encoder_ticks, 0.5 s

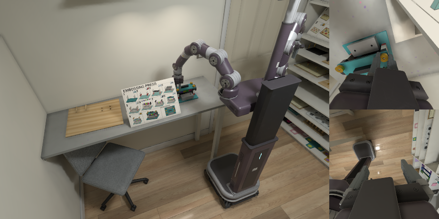R joints 59 -6 33 98 0 55 -59, 229 -469 329, 0 -1 -100, 0 -100 1, 94. L joints 25 42 25 76 0 36 126, 471 383 116, 0 0 -100, 48 88 0, 22. Torso joints 909. Base. Camera -842 918 1094, 73 -22 -65, -34 -94 -5
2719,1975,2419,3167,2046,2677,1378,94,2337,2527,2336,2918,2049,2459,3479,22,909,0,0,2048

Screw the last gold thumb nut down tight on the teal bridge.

2720,1974,2419,3167,2046,2677,1377,94,2338,2524,2338,2920,2053,2455,3463,13,909,0,0,2048
